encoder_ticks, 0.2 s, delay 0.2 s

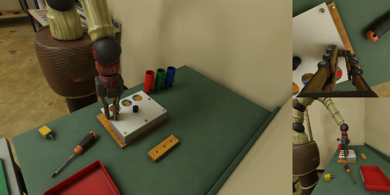R joints -11 22 37 90 0 31 14, 568 102 86, 0 0 -100, -5 -100 0, 15. Torso joints 300. Base. Camera 1033 8 581, -68 36 -64, 40 91 9
1926,2293,2473,3073,2048,2400,2206,15,300,0,0,2048

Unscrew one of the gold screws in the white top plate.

1926,2293,2474,3073,2049,2401,2829,16,300,0,0,2048
